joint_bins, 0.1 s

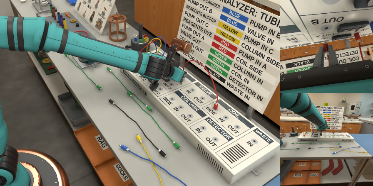R joints 26 7 109 64 29 -81, 813 -254 99, 82 9 -57, -11 99 0, 13. Camera 105 -848 769, 48 59 -65, 78 -63 0

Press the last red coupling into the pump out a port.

128 128 128 129 128 127 0
